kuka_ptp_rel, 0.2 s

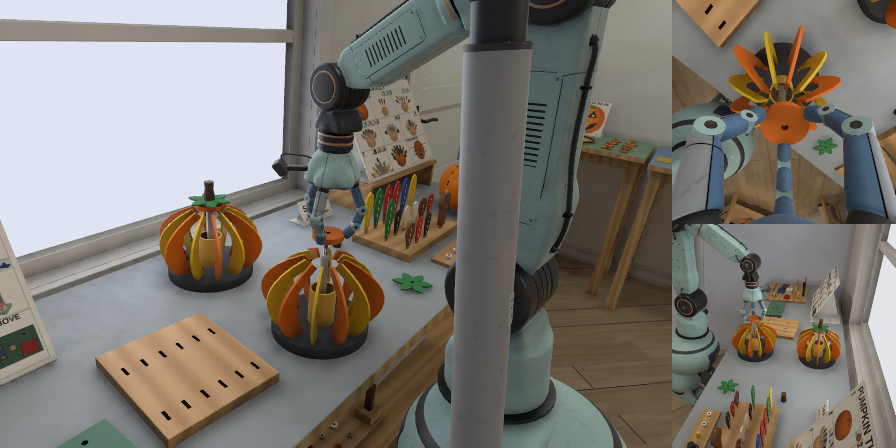R joints 5 -13 128 1 56 69, 289 -24 207, 0 1 -100, 27 -96 0, 49, tips 0 -32 146, 29 17 146, -28 16 146. Torso joints 260. Base. Camera -176 614 564, 53 -75 -40, -80 -60 8

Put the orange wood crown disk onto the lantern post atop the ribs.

PTP_REL {A1 -0.78, A2 0.21, A3 0.45, A4 -0.31, A5 -0.49, A6 0.94}
GRIP(34.7)
